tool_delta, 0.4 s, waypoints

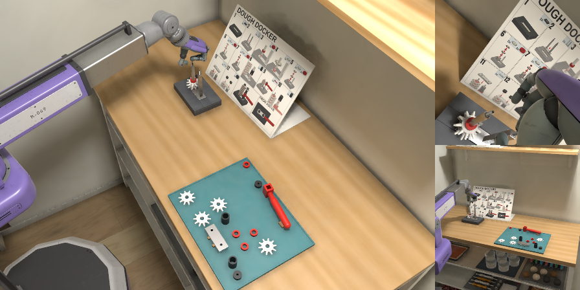R -83 1006 1190, -6 100 -4, 86 7 50, 24, tips 16 18 106, 16 79 105, 7 36 87, -9 31 79, -18 32 70. Base. Camera 1172, 0 78 63, 100 0 0

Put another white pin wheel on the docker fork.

R351474509492501502500t500500500i500499500m500500500r500500499l500500500 B500500500
